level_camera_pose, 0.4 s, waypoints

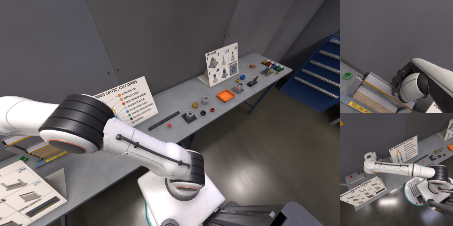R -679 515 309, -3 99 11, -52 -11 85, 0, tips 21 57 176, 33 75 178, 9 76 177, -15 61 79, -32 60 72. Base. Head -34 52. Camera 778, 0 79 62, 100 0 0
R330629327497599511448489585000t500500500i500500500m500500500r500500500l500500500 B500500500 E500500

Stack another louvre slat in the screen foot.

R330633328496599511448489585000t502517494i498490496m499491496l501500500 B500499500
